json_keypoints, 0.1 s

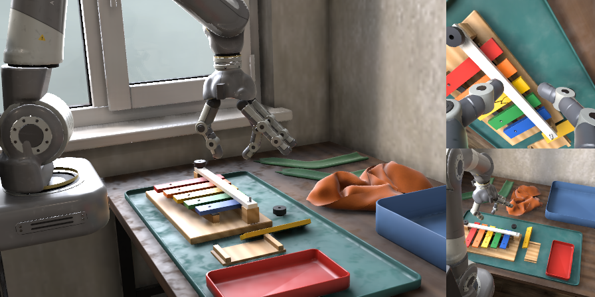R 457 47 883, 0 -1 -100, 78 -63 0, 44, tips 0 -34 176, 30 125 157, 0 33 178, -30 125 157. Camera 22 -1067 1197, 34 91 -25, 93 -36 -5
{"arm": {"points": [457.6, 47.3, 1003.2, 432.6, 66.4, 883.2, 482.1, 26.7, 883.3], "thumb": [0.0, -34.2, 176.2], "index": [30.3, 124.8, 156.9], "middle": [0.0, 32.7, 177.9], "ring": [-30.3, 124.6, 157.1]}}

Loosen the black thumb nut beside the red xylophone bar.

{"arm": {"points": [449.0, 66.9, 1004.3, 432.8, 95.1, 884.3, 465.4, 39.3, 884.2], "thumb": [0.0, -34.3, 176.1], "index": [30.3, 125.0, 156.9], "middle": [0.0, 32.9, 177.8], "ring": [-30.3, 124.6, 157.0]}}
